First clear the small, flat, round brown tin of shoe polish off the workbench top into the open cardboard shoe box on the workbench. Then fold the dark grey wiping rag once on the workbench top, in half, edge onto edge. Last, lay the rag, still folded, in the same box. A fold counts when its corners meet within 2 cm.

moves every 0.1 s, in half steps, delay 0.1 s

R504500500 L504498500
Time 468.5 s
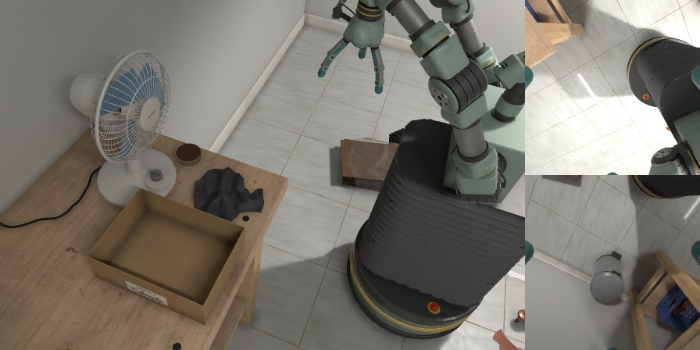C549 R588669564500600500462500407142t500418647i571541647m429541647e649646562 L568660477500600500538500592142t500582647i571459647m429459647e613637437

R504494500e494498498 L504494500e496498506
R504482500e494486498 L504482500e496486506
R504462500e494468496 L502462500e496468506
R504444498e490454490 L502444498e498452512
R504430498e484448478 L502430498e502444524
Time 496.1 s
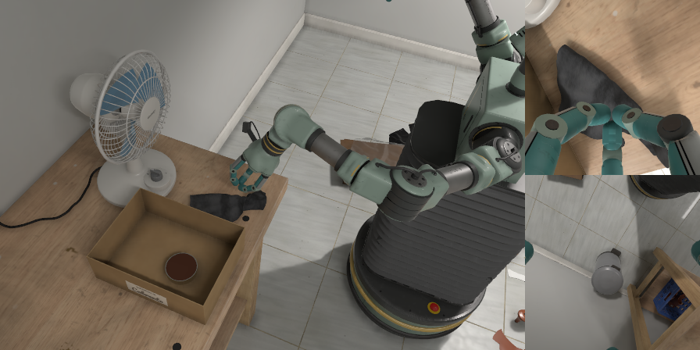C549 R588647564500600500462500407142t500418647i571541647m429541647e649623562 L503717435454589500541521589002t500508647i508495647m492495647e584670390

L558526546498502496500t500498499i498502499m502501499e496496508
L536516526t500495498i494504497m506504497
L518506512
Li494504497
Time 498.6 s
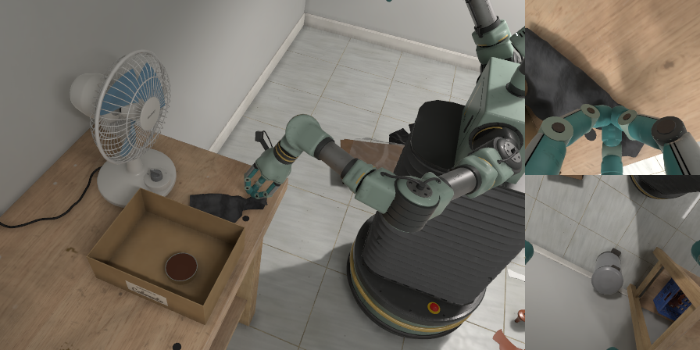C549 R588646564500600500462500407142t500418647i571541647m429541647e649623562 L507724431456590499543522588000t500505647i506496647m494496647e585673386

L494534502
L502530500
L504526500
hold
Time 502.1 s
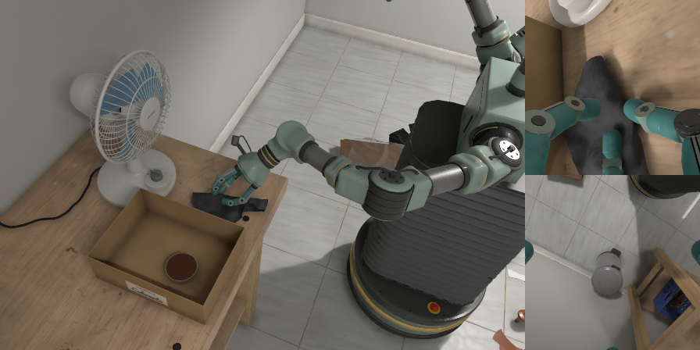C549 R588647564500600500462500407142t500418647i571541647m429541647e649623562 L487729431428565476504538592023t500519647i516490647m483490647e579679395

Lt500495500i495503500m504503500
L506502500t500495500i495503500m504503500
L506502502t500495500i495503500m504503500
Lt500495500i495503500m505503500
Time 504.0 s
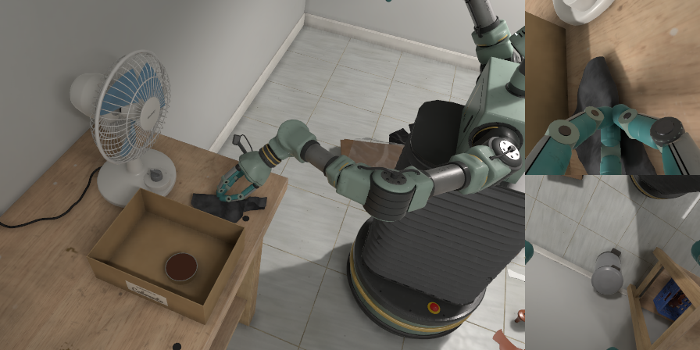C549 R587647564500600500462500407142t500418647i571541647m429541647e649623562 L488725430428565476503538592000t500507648i503497648m493494648e579678394

L500386476500496500500m516511490
L498378476t500486492i484510489
L498368476500496500500m517511489
L496364474500496500500t500485492i483511489
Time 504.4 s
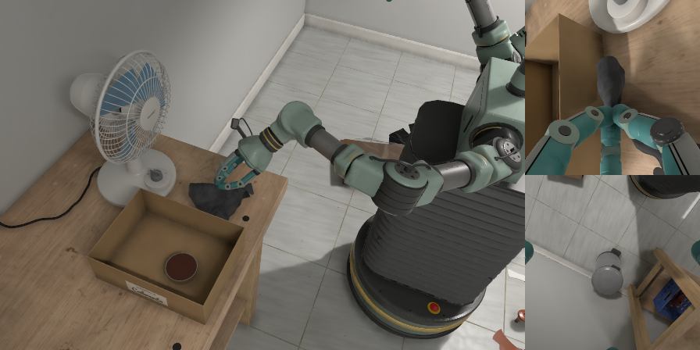C549 R588647564500600500462500407142t500418647i571541647m429541647e649623562 L487704425428565475502538592000t500507648i503497648m493494649e583668393

L490366464500496502500i483511488m517512488
L480376448500496502500t500485492
L461406424500494502500m518512488
L445438404i482512487
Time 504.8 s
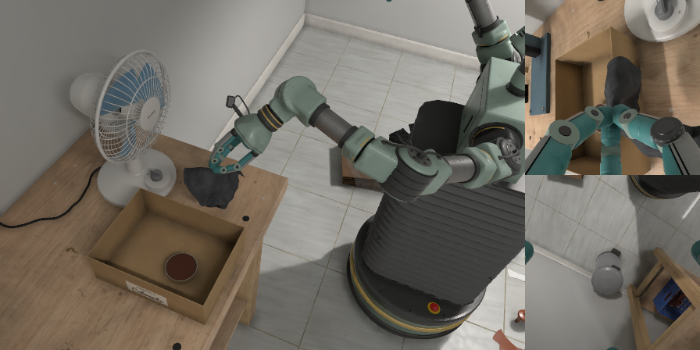C549 R588647564500600500462500407142t500418647i571541647m429541647e649623562 L485685419429565473500538593000t500507648i504497648m493494649e584661395

L433478392500494500500t500484491
L429504395502496500500t500483490i480513485m520513486
L439532416514496502500
L454556444528498504500
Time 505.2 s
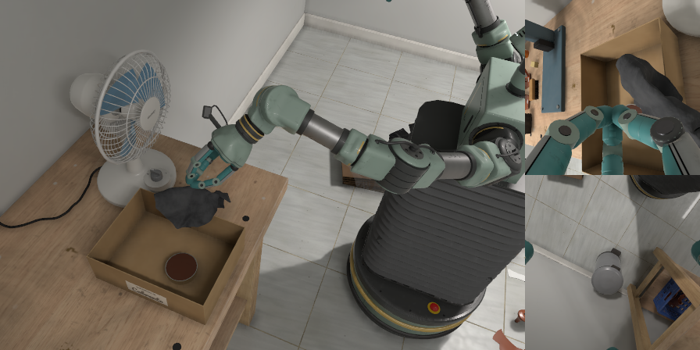C549 R588647564500600500462500407142t500418647i571541647m429541647e649623562 L473681401430566472497537593000t500506648i504497648m493496648e581662400

L470576472538500504500
L480588488542500504500t500497498i499502498m504502498
L486594498542500504500
L490594500540500502500t500495498i496503497m506503497
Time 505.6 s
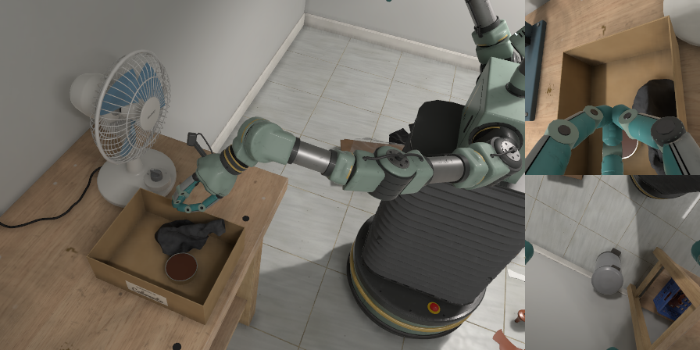C549 R588646564500600500462500407142t500418647i571541647m429541647e649623562 L467695396429569486497516599000t500507648i505496649m493496648e578670402

L492582494530500502500t500493496i493505495m508505495
L496570484t500495498i495503497m506503497
L500558472502500502500i496503497
L504552466490500500500t500495498i495504497m506504497
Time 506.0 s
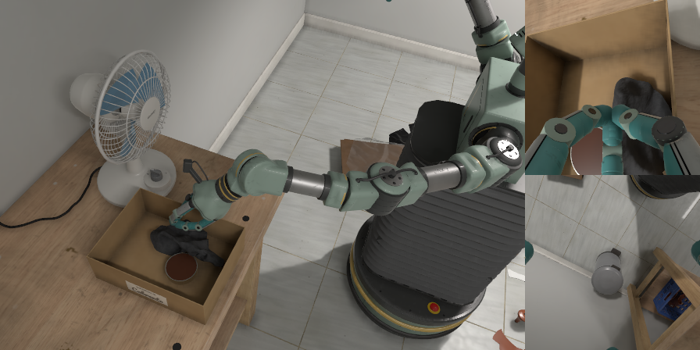C549 R588647564500600500462500407142t500418647i571541647m429541647e649623562 L464711394428570497496500600000t500507648i506496648m493496648e577680398

L504546460482500500500m506504497
L504542456476500500500i495504497
L502536458474500500500t500496498i496503497m505503497
L502530464472500498500
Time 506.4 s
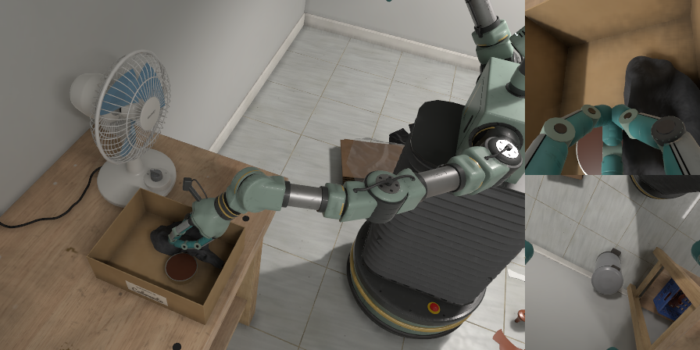C549 R588646564500600500462500407142t500418647i571541647m429541647e649623562 L464718387429569490496510599000t500507648i506496648m493496648e577684397

L502524466468500498500
L500520468464500498500t500495497i495504497m506504497
L500514468466500500500
L502510476472500500500t500489494i485509492m513508492
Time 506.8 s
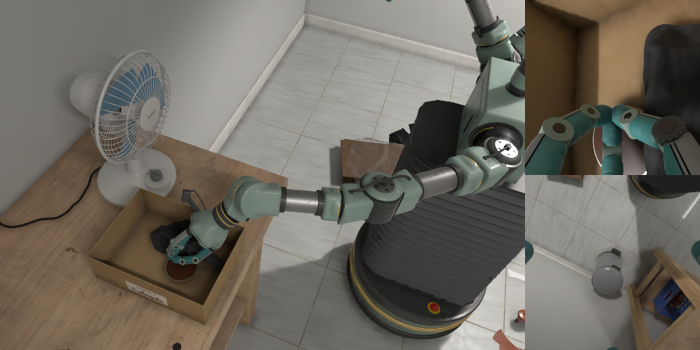C549 R588647564500600500462500407142t500418647i571541647m429541647e649623562 L463723380429567476497531595000t500507648i506496648m493496648e576687399

L504504484482500500500t500484491i479513487m519511487
Lt500483491i478514486m520511486
hold
hold
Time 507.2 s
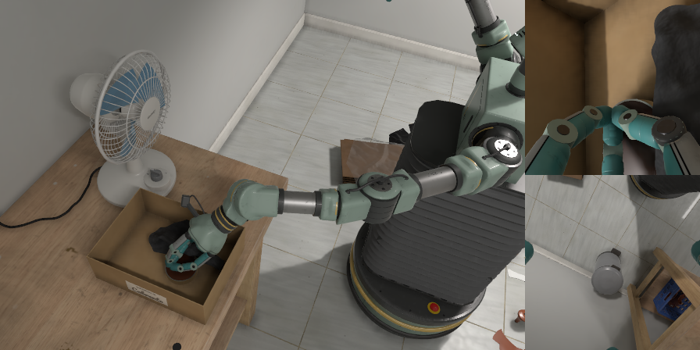C549 R588647564500600500462500407142t500418647i571541647m429541647e649623562 L463724377429565471497538592000t500506647i504496648m493497648e575687400

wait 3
L508496504
L510496504
hold
hold
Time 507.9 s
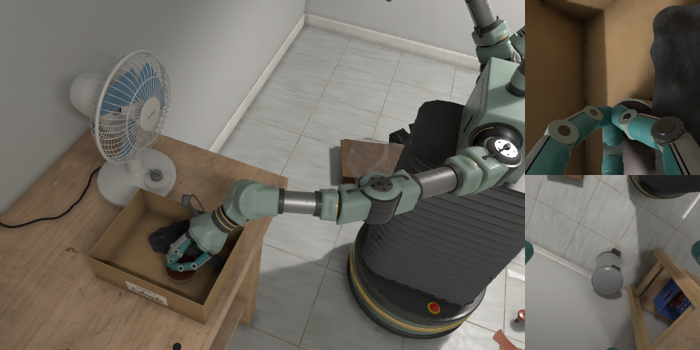C549 R588647564500600500462500407142t500418647i571541647m429541647e649623562 L463724377429565471497538592000t500506647i504496649m493497648e576687399

hold
L506496502
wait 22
L514466506
L522432510
L534396514
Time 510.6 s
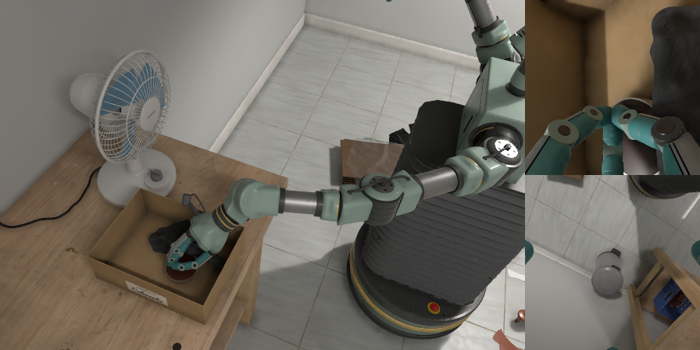C549 R587647564500600500462500407142t500418647i571541647m429541647e649623562 L464720378429565471497538592000t500506648i504496649m493497648e577685396

L544380518i480513485m519511487
L558378522t500492494i488508490m511506491
L570384527t500508498i505498496m496497497
L584396533t500517499i517491499m486491499
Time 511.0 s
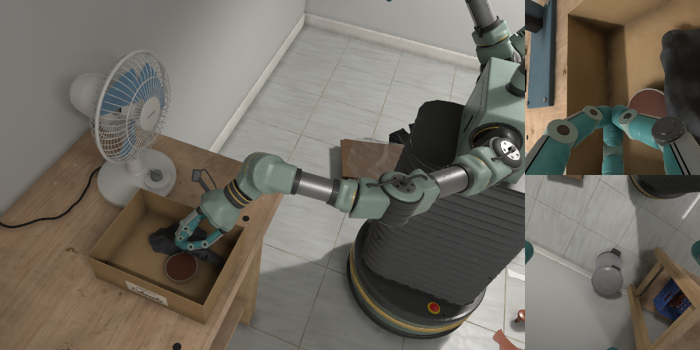C549 R588646564500600500462500407142t500418647i571541647m429541647e649623562 L471703381429564471497538592000t500507647i504496648m493497647e582677391

L596410539t500515500i517491500m485491500
L604424541t500513501
L606436543
L592448537t500503500
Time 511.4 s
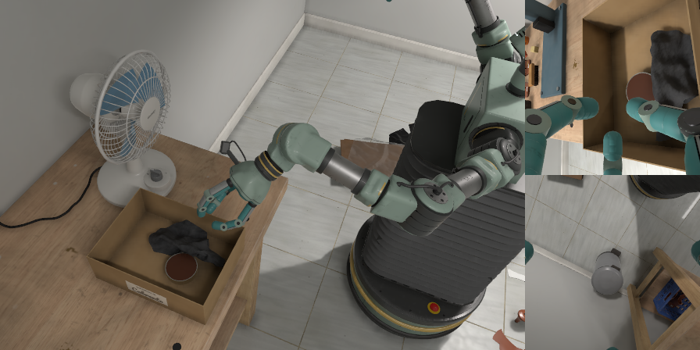C549 R588647564500600500462500407142t500418647i571541647m429541647e649623562 L487688387429564471497538592032t500524647i521488647m479488646e591669380

L574460531
L544476520
L522488510
hold
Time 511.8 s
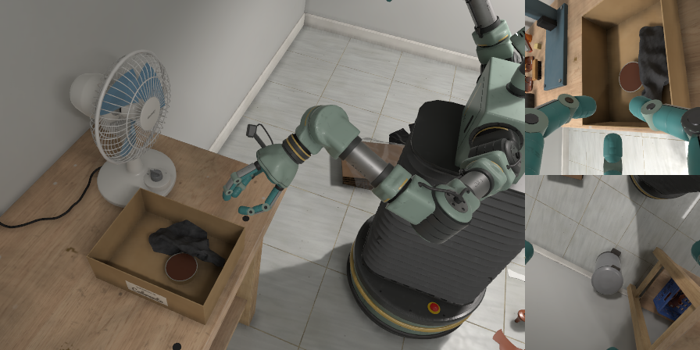C549 R588647564500600500462500407142t500418647i571541647m429541647e649623562 L498682392429564471497538592035t500526646i522487647m478488646e597667374

hold
hold
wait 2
L502496500
L500496500
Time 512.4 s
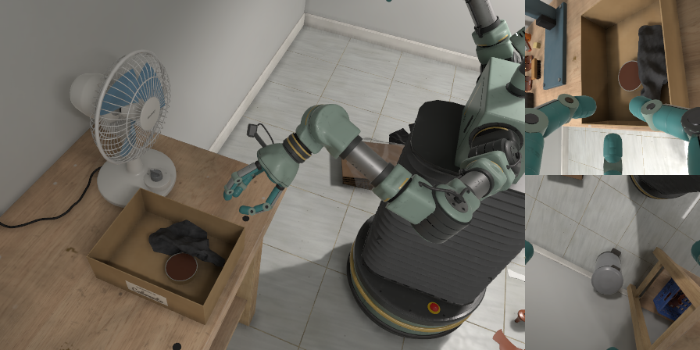C549 R588647564500600500462500407142t500418647i571541647m429541647e649623562 L498682392429565471497538592035t500526646i522487647m478488646e597667374

hold
hold
hold
L490494482508502504500
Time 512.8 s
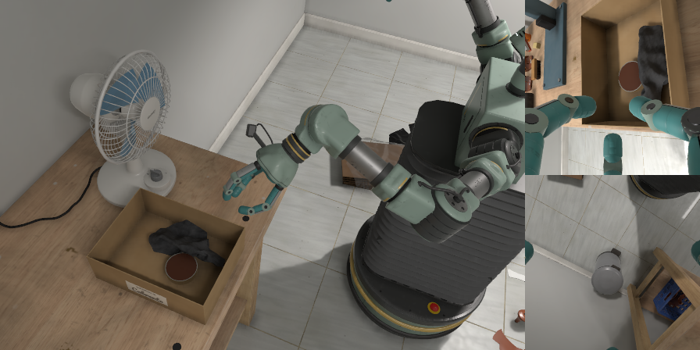C549 R588647564500600500462500407142t500418647i571541647m429541647e649623562 L498682392429565471497538592035t500526646i522487647m478488646e597667375

L474490460516504506500
L458488434526504510500
L449488422530506514500
L445488418532506516500
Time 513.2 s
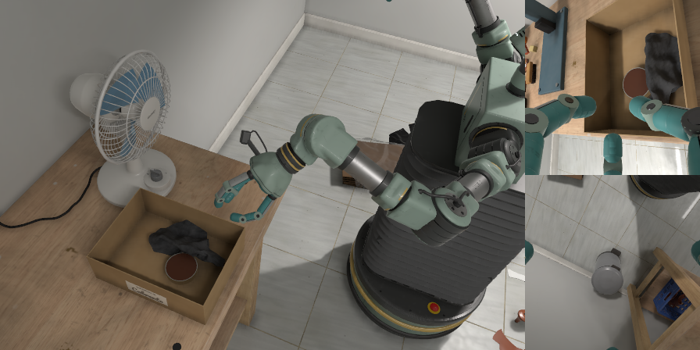C549 R588647564500600500462500407142t500418647i571541647m429541647e649623562 L491681383426565481498526596035t500526646i522487647m478488646e597669373

L447488420532508516500
L456486434528506514500
L468488450520504510500
L482492470512502506500
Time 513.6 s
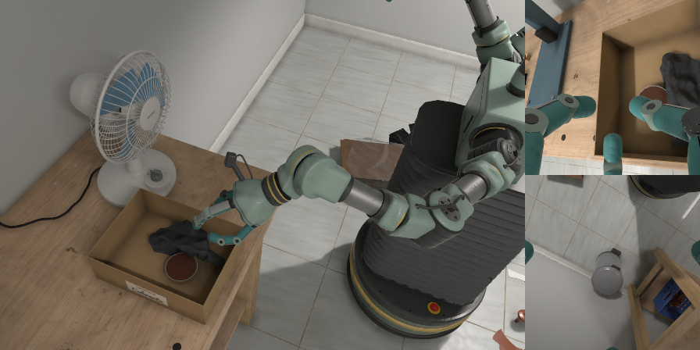C549 R588647564500600500462500407142t500418647i571541647m429541647e649623562 L483680371421561494500509600035t500526646i522487647m478488646e595671375

L494494488
hold
hold
hold
L498506506490506498500
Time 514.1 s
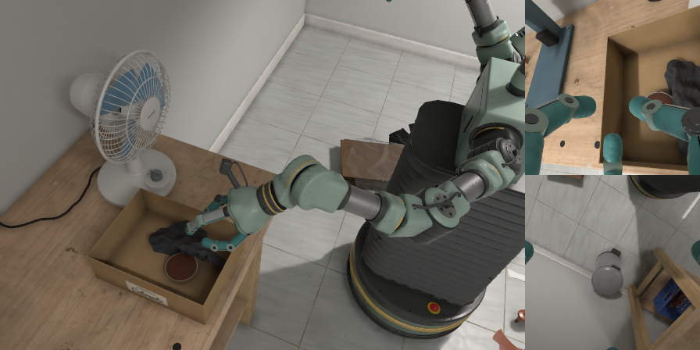C549 R588647564500600500462500407142t500418647i571541647m429541647e649623562 L481679370420560496500507600035t500526646i522487647m478488646e594671376

L492514514480512494500
L486524520468518488500
L484528526464520486500
L484530526460522486500
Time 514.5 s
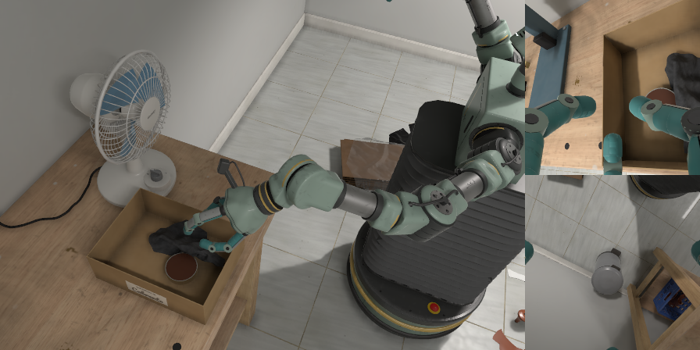C549 R588647564500600500462500407142t500418647i571541647m429541647e649623562 L479683371422563494508519598035t500526646i522487647m478488646e591670380

L484530526460524486500
L484530524460524486500
L484530526460524486500
L484532526460522486500
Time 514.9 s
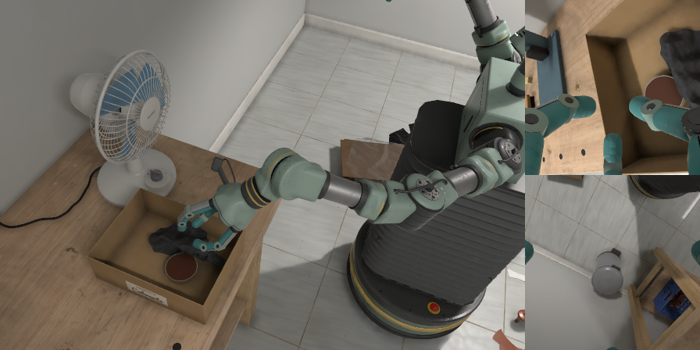C549 R588647564500600500462500407142t500418647i571541647m429541647e649623562 L476689375427567489524539589035t500526646i522487647m478488646e586670386

L486532524460522486500
L488532522462520486500
L490534518466518488500
L488544516478512492500
